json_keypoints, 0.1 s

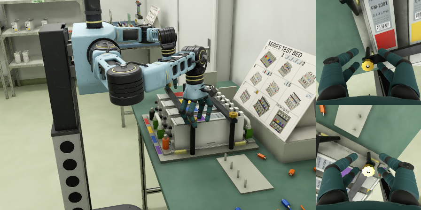R 360 -342 158, 4 -7 -100, -88 -48 0, 45, tips 19 -31 131, 19 31 131, -19 30 131, -19 -30 131. L 370 47 159, 8 -3 -100, -29 -96 0, 41, tips 19 29 131, 19 -29 131, -19 -29 131, -19 29 131. Base. Camera 30 -1315 645, 18 90 -39, 98 -21 -3
{"right": {"points": [355.2, -333.7, 277.9, 389.2, -326.8, 158.5, 331.7, -357.9, 158.2], "thumb": [18.9, -30.8, 131.3], "index": [18.6, 30.7, 131.0], "middle": [-18.6, 29.9, 130.6], "ring": [-18.6, -30.3, 131.5]}, "left": {"points": [360.1, 50.3, 278.6, 360.5, 17.8, 159.0, 378.6, 76.4, 158.9], "thumb": [18.7, 28.9, 130.9], "index": [18.6, -28.6, 130.7], "middle": [-18.6, -29.0, 131.0], "ring": [-18.6, 28.8, 131.1]}, "base": [0.0, 0.0, 0.000]}

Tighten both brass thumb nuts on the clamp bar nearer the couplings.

{"right": {"points": [354.4, -333.9, 278.1, 388.6, -326.7, 158.8, 331.3, -357.7, 158.3], "thumb": [18.9, -30.7, 131.3], "index": [18.6, 30.1, 131.0], "middle": [-18.6, 30.0, 130.5]}, "left": {"points": [360.2, 51.0, 279.0, 360.6, 18.6, 159.5, 378.7, 77.1, 159.4], "thumb": [18.7, 28.6, 130.9], "index": [18.6, -28.8, 130.7], "middle": [-18.6, -28.8, 130.5], "ring": [-18.6, 28.6, 131.1]}}
